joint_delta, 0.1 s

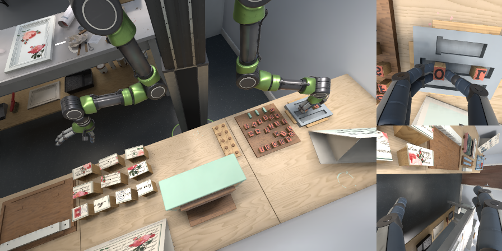R joints 70 -15 125 0 -100 0, 218 -595 1083, 26 -72 -65, 22 -61 76, 126, tips 0 -75 146, 12 74 147, -12 74 147. L joints 74 2 84 -21 -54 -145, 174 652 907, 0 -5 -100, -20 98 -5, 17, tips 0 17 145, 12 -17 146, -12 -17 146. Torso joints 828. Base. Camera 611 -22 1799, -46 -2 -89, 15 98 -10

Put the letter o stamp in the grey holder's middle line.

Ri500500500m500500500 L485505493471487509485t500492497i500508497m500508497
